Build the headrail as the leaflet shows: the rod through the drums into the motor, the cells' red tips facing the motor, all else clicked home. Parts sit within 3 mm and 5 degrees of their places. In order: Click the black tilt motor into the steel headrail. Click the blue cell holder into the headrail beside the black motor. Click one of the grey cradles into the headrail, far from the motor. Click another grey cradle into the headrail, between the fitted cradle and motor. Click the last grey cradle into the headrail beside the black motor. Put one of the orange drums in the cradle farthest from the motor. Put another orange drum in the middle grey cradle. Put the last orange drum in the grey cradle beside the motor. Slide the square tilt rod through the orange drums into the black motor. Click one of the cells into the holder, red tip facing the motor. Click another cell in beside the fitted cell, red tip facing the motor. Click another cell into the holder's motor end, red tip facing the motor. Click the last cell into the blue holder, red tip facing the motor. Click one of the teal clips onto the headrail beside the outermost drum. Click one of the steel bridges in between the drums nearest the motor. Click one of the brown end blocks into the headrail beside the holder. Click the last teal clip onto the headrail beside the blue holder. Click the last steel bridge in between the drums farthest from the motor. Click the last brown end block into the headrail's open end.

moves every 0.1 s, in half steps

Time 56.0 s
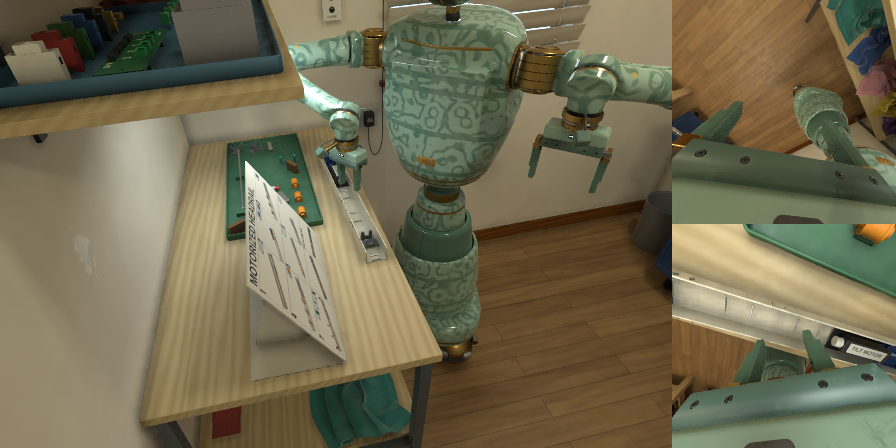C537 R498666516502600500433501575051e452583559 L615622439500600499420501560110e683583459

R400498574502504501503
R402498575
R402498575500502503500
R405496578500502503500
R407498582
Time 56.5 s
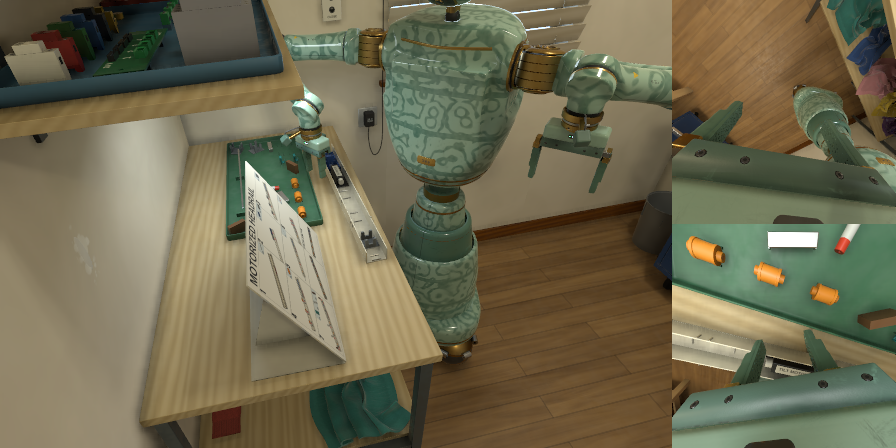C537 R472665538501600500435501576054e450584598 L615622439500600499420501560110e683583459

R410500587502504501500
R415500591500504503500
R420498594
R421498599502502501500
R421500599502504501500e561522577
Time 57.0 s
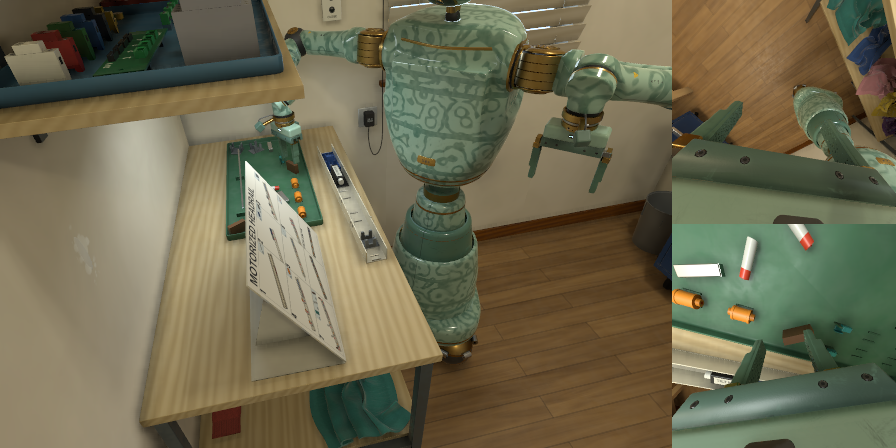C537 R451665564501600500437501578054e464588628 L615622439500600499420501560110e683583459

R421500599e556520565
R421500599500502503500e550516550
R420500600502502504500e541512538
R421500599e532508528
R421500599502502501500e523508519
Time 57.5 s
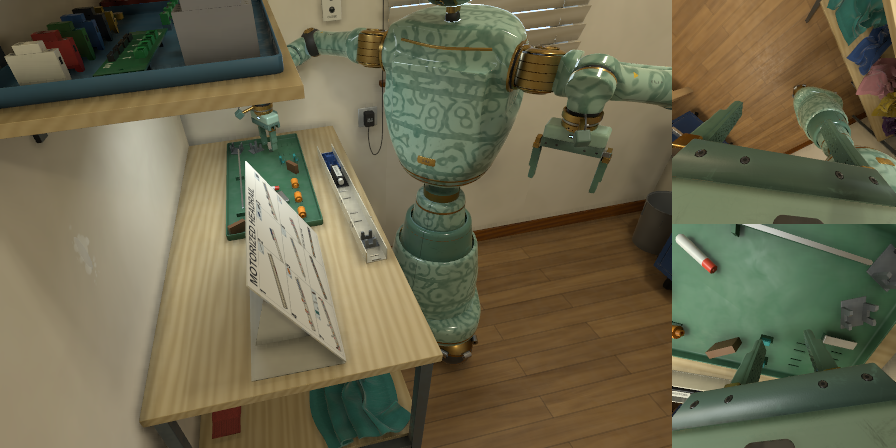C537 R431665591501600500438501579054e477592641 L615622439500600499420501560110e683583459

R421498599502504501500e514508511
R423498597e506510502
R435498584
R453498562502502504500
R473500534
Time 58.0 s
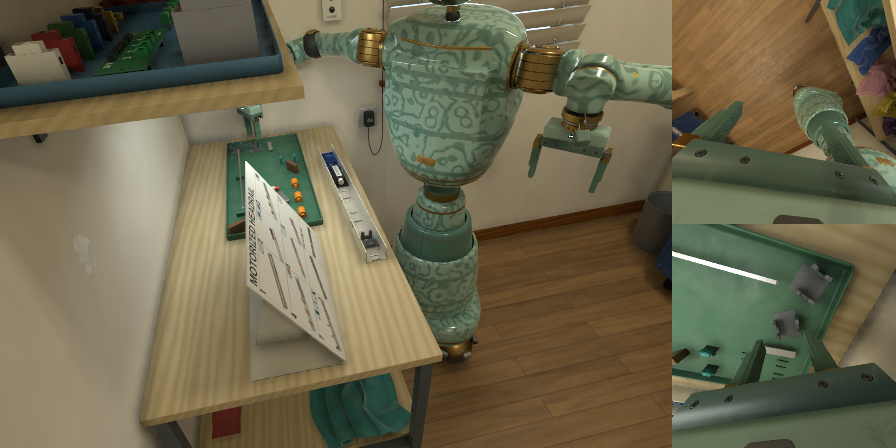C537 R415665612500600500440500580054e478594642 L615622439500600499420501560110e683583459

R490500513502502501500
hold
hold
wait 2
R498498499
R500498497
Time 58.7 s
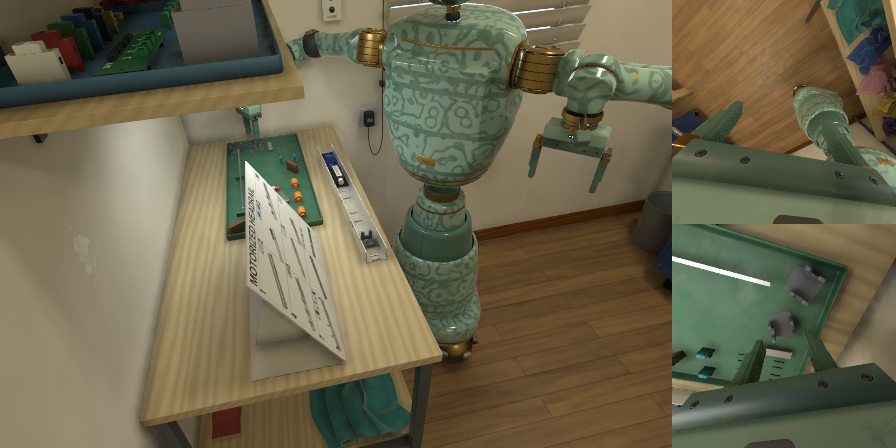C537 R414665613500600500441500580054e478594642 L615622439500600499420501560110e683583459

hold
hold
hold
R503528500
R502554497e493508492
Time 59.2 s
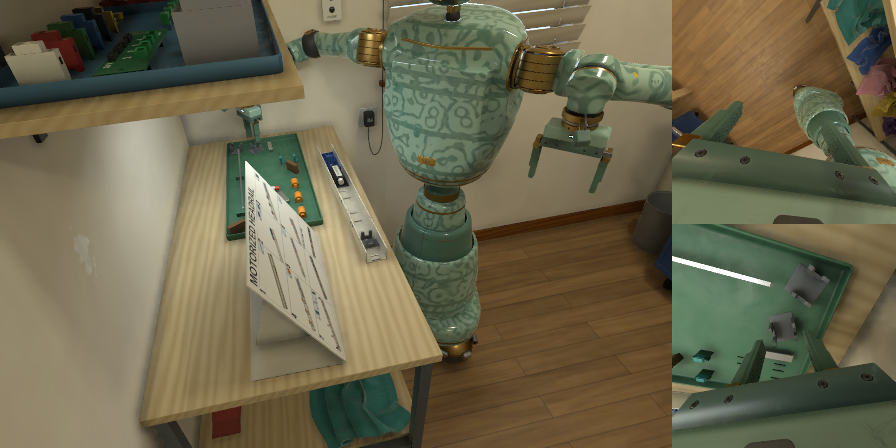C537 R415670612500600501441499580054e477594641 L615622439500600499420501560110e683583459

R502556497e492510491
R500546500
R500528500497502500500
R502512501
hold
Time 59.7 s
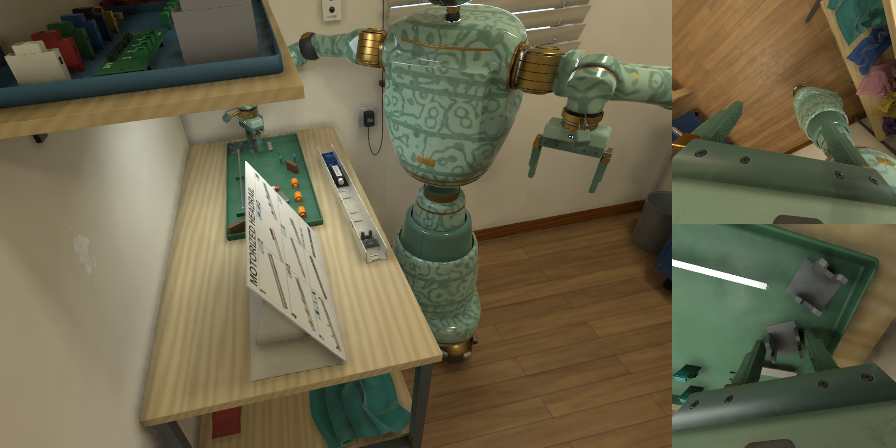C537 R415678612500600500441500581054e475595639 L615622439500600499420501560110e683583458

hold
hold
R500500500500500500460
R500500500500500500460
R500498500500500500460
R500498500500500500490
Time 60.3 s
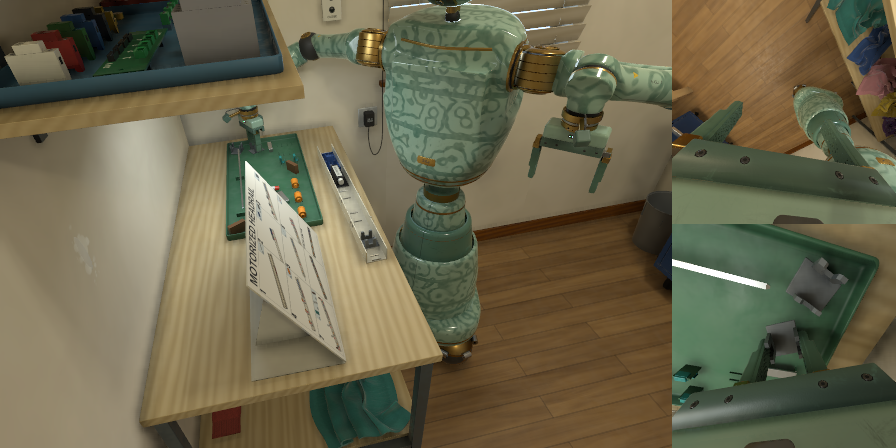C537 R415678612500600500441500581039e475595639 L615622439500600499420501560110e683583458

R501500498500500500490
R500500500500500500490
hold
hold
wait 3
R501460498
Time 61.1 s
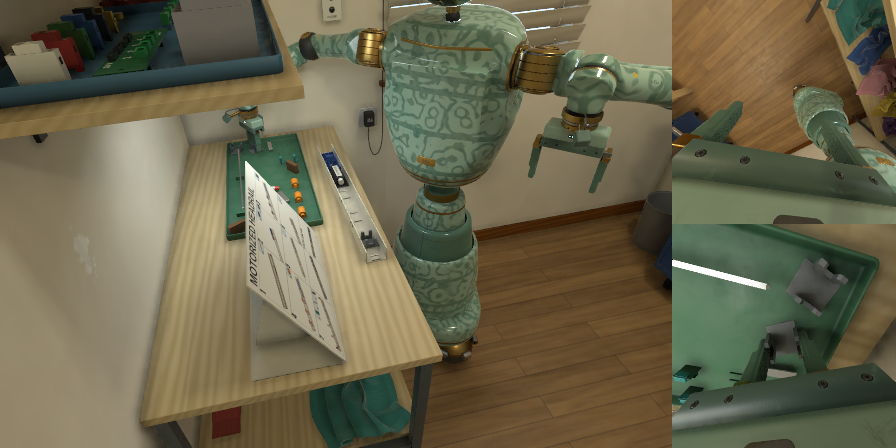C537 R415678612500600500441500581039e475595639 L615622439500600499420501560110e683583458

R505424491
R517432460501502498500
R530458421502506497500e489492491
R537480396502508494500
R541494387501510493500
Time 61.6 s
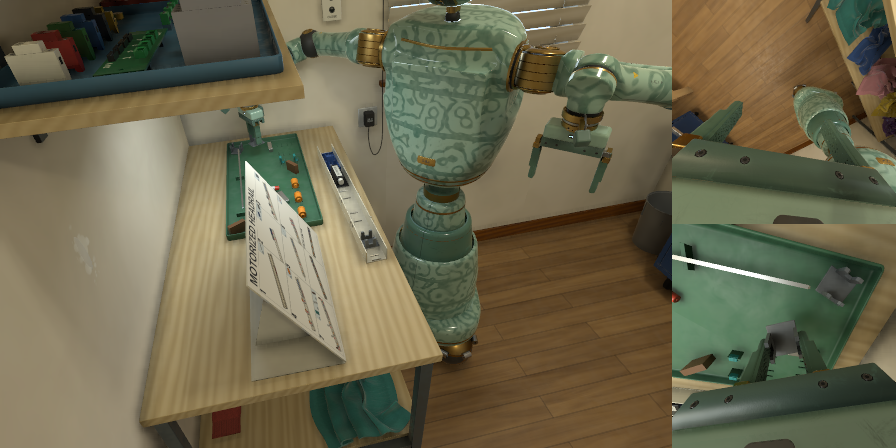C537 R420665597501600501444500583039e474592639 L615622439501600499420501560110e683583458

R544500384499510494500
R544500384501510496500
R544500381501510496500
R544500381499510494500
R544500384499510494500
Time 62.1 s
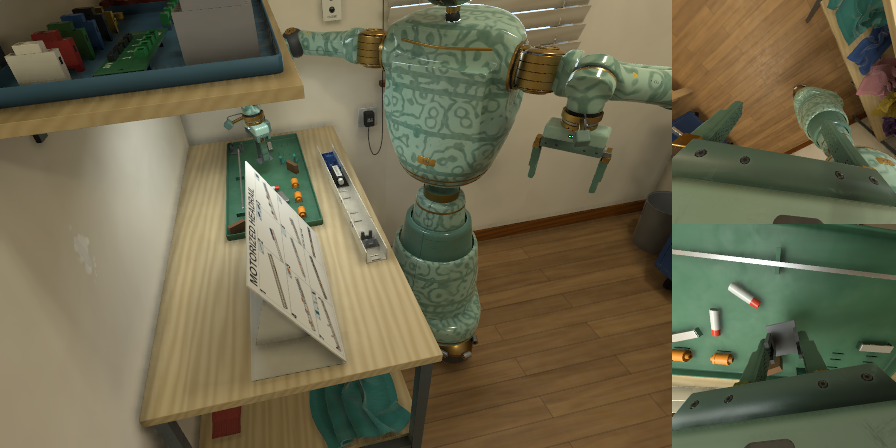C537 R430665565505600502453501588039e460587623 L615622439501600499420501560110e683583458

R545500385501510496500e453482411
R554500390501508496500e460480406
R564498395500510497500
R576500407501510496500
R590500419501510496500
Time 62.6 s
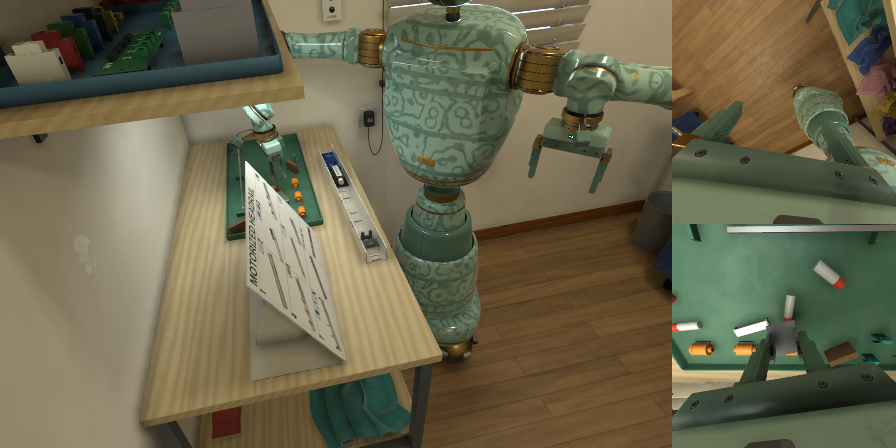C537 R446665535509600503461501592039e451583599 L615622439501600499420501560110e683583458

R600500426501510496500
R603500431501510496500
R605498433501510496500e497488413
R604498434501510496500e504486406
R604500434501508496500
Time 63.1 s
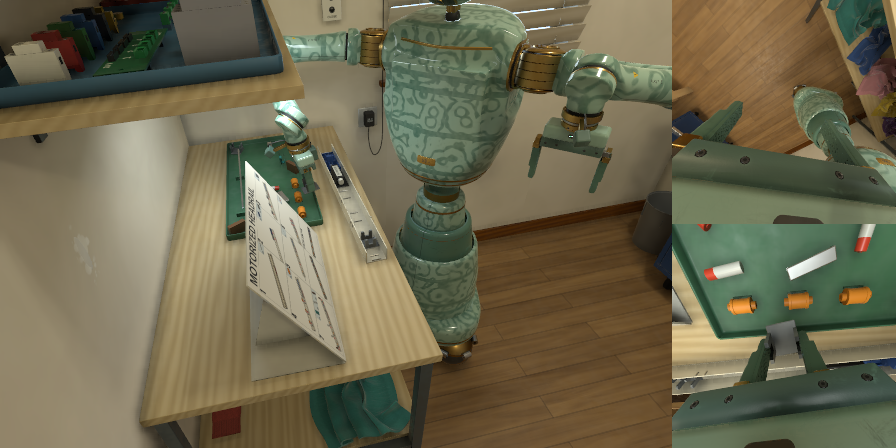C537 R473665515512599504471500596039e449580575 L615622439501600499420501560110e683583459

R604500434502508494500
R604498434502510494500
R602500436501510496500
R585500445500508497500
R564498459500506497500
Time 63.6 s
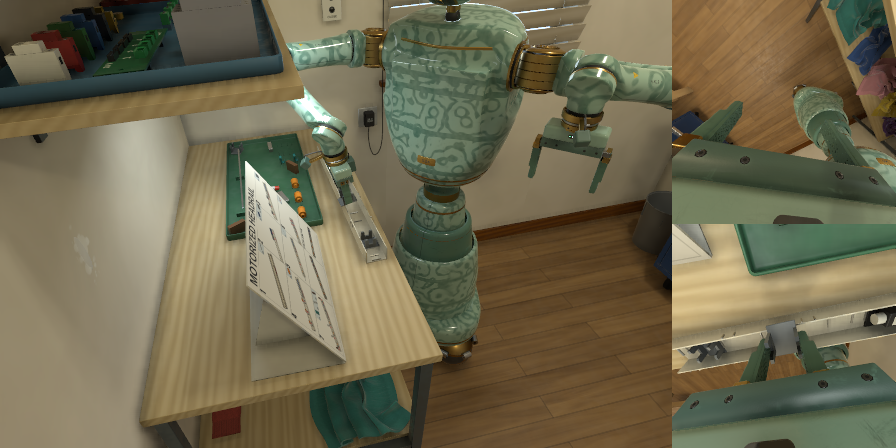C537 R500666497516599505478499598039e456580549 L615622439501600499420501560110e683583458

R533498478
R511498493
hold
hold
R501506498498500499500
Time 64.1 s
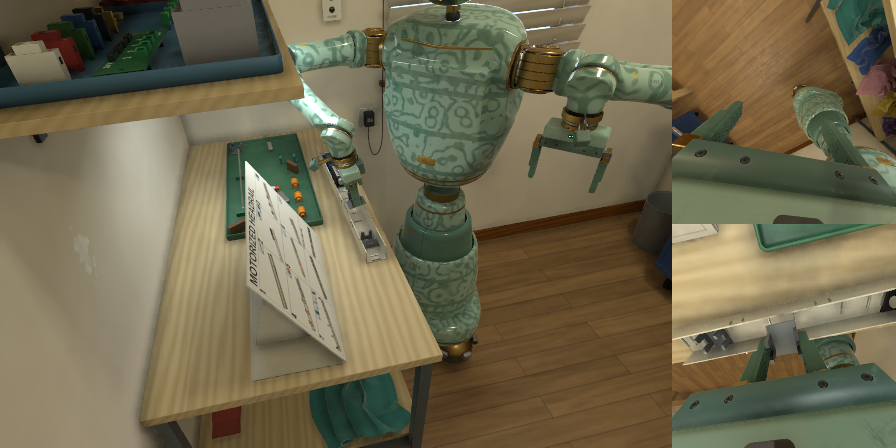C537 R504665494517598504480499598039e458580545 L615622439500600499420501560110e683583459

R501512498
R500516497
R498516499
R497510500
R494504501498500503500
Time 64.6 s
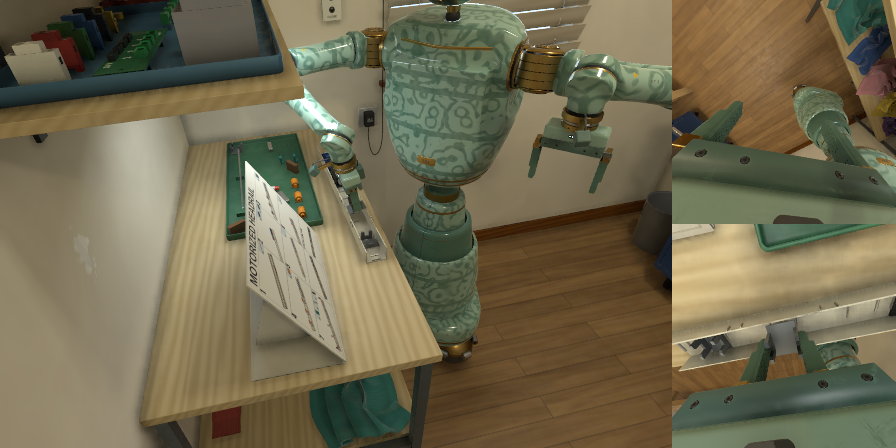C537 R504669493517598504480500598039e458583544 L615622439500600499420501560110e683583459

R497508500495500519500
R502512501492500532500
R503508500493500525500
R500502500
hold
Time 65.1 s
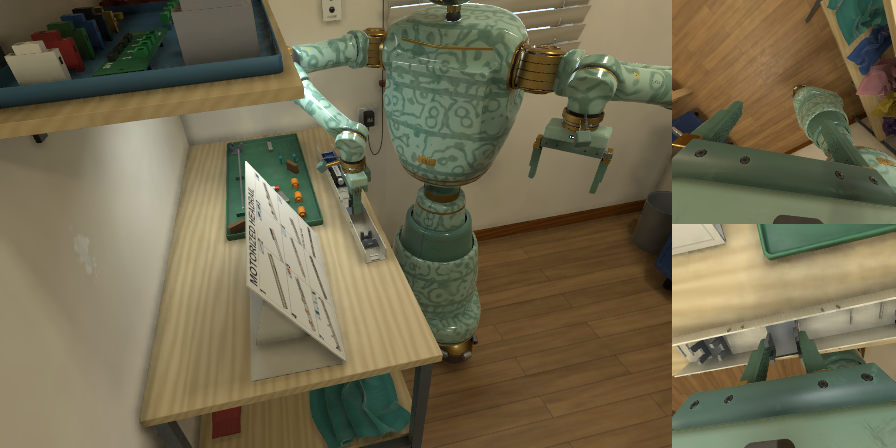C537 R504671493500600499480501598039e462580539 L615622438500600499420501560110e683583459

hold
hold
hold
R502500501
hold
hold
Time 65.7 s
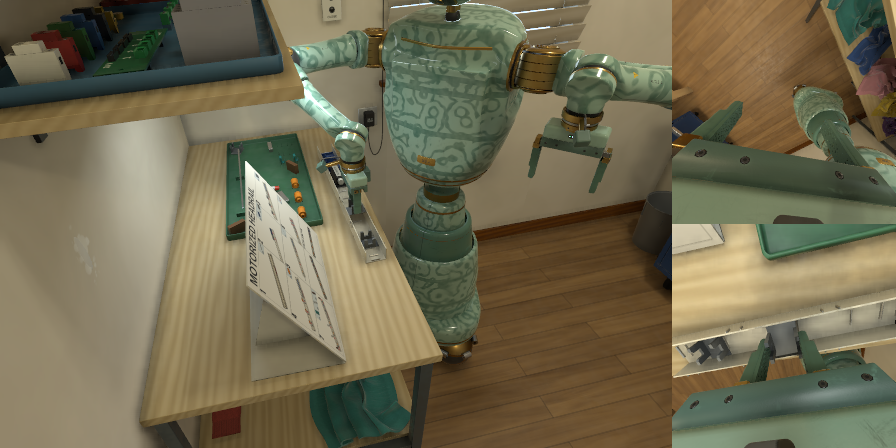C537 R504671493500600499480501598039e462580539 L615622439500600499420501560110e683583459

R503518502
R504536501
R503536500
R502524501
R502512501
